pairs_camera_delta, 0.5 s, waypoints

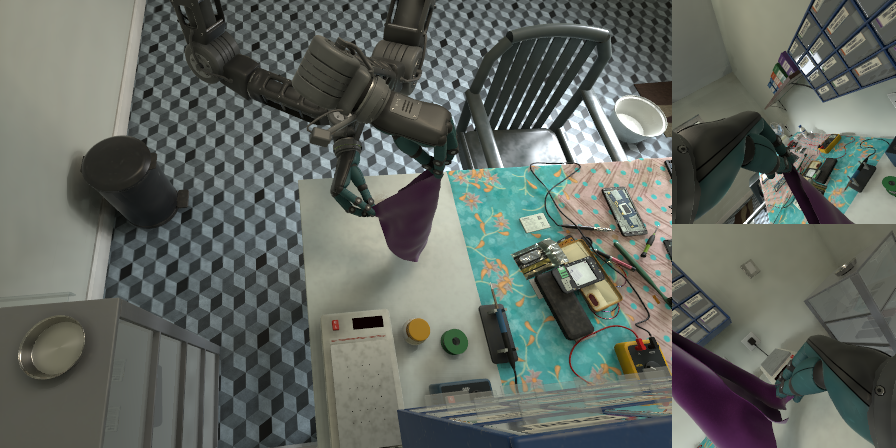R 76 -31 799, 66 75 -1, -71 62 -33, 0, tips 14 44 125, 20 53 126, 2 46 126, -12 47 121. L 157 -88 583, 46 50 74, -83 -6 55, 0, tips 14 -45 125, 22 -51 126, 2 -48 126, -12 -47 121. Base. Camera 859, 7 -40 -91

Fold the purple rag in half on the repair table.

R: position x=-23 y=-8 z=-11 rotation rx=+5.5 ry=-9.5 rz=-2.2 thumb thumb_x=+5 thumb_y=+33 thumb_z=-15 index index_x=-1 index_y=-21 index_z=-9 middle middle_x=+2 middle_y=-9 middle_z=-5 | L: position x=+2 y=-9 z=+12 rotation rx=+1.9 ry=+0.2 rz=+9.4 grip=+1 thumb thumb_x=+4 thumb_y=-30 thumb_z=-14 index index_x=-4 index_y=+20 index_z=-10 middle middle_x=+3 middle_y=+10 middle_z=-5 ring ring_x=+0 ring_y=+0 ring_z=+0
